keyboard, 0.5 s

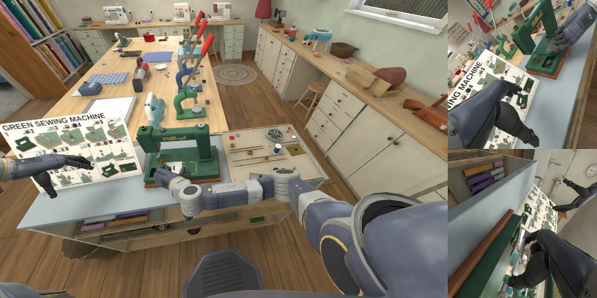R -215 529 333, -6 45 89, -100 1 -7, 52, tips 15 1 125, 16 92 126, 6 45 63, -10 43 56, -22 41 51. L -507 450 243, 0 100 0, -45 0 -89, 96, tips 15 12 123, 21 -106 124, 4 -106 125, -13 -107 122, -28 -104 102. Base. Head -11 50. Camera 624, 0 76 64, 100 0 0

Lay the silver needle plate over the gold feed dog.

R> a68 f18 w39 i3 q2 x15
